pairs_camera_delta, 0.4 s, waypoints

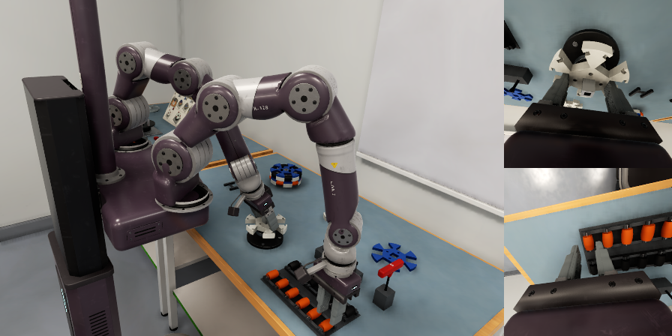R 172 321 804, -5 91 41, -57 -36 74, 30. L 45 161 1116, 31 73 61, -57 -37 73, 66. Base. Camera 669, 4 -91 -41

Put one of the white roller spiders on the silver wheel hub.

R: position x=+0 y=+0 z=+0 | L: position x=-1 y=+10 z=+4 rotation rx=-0.1 ry=+0.2 rz=-0.2 grip=-10 | base forward=+0 left=+0 turn_left=+0.0
